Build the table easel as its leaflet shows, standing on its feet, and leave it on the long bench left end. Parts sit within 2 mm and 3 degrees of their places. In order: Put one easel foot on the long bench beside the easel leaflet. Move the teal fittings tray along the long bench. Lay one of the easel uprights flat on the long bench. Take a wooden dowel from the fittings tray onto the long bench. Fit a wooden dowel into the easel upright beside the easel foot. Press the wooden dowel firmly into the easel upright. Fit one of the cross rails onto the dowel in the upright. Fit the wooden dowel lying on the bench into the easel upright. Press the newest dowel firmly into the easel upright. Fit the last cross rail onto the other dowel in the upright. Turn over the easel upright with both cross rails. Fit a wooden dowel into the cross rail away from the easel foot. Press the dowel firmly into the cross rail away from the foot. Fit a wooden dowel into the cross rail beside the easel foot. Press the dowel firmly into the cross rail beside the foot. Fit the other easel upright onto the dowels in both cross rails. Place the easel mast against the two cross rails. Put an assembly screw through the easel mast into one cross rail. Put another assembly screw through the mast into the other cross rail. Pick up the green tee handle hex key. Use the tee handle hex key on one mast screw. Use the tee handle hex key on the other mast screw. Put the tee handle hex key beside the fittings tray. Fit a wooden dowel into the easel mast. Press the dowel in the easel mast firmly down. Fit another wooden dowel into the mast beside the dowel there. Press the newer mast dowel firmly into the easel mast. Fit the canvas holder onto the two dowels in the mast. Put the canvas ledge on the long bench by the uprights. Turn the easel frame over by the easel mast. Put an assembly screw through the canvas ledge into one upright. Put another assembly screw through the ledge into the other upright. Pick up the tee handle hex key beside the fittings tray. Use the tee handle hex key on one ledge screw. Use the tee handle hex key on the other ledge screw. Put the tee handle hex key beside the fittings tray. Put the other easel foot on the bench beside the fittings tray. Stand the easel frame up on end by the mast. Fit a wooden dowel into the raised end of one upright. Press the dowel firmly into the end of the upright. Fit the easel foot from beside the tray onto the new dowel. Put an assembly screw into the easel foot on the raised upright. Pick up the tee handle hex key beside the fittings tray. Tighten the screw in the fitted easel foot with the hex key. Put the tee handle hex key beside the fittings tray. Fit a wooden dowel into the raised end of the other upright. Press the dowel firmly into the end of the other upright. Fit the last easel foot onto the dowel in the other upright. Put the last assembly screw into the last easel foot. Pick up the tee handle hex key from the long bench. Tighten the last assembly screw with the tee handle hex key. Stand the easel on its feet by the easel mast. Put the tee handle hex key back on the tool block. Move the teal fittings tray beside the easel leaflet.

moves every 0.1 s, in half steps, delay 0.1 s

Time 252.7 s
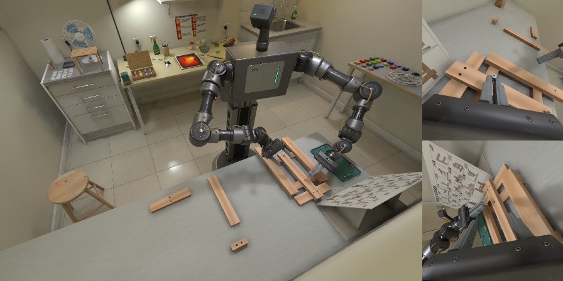C546 R598707406573557463437577494069e483660413 L628720392425552458447493585005e701643466

L494528497488508498500
L498526500
L500516500
hold
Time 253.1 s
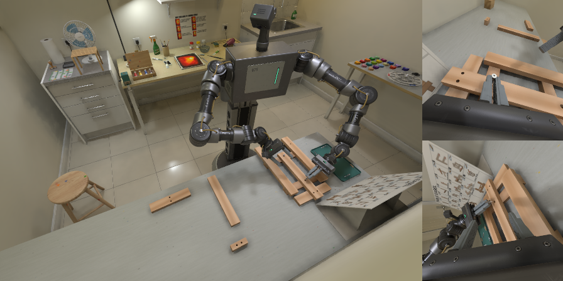C546 R598707406573557463437577494069e483659413 L627725391424550459453500588005e699647465

hold
hold
L500504502
L500510502
L500514502
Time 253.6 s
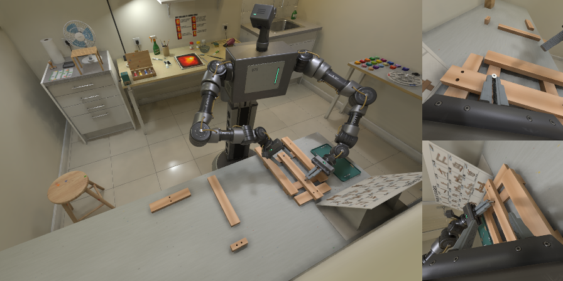C546 R598706406573557463437577494069e483659413 L627726391424550459452500588005e699648465

L500514500
L500510500
L500508500
hold
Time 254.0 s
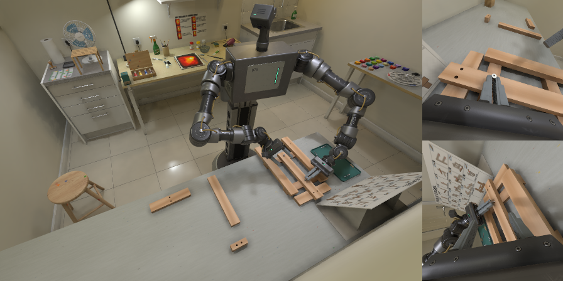C546 R598707406573557463437577494069e483659413 L627729392424550459452500588005e698650465

hold
hold
L500500500500502500514
L500500500500502500511
hold
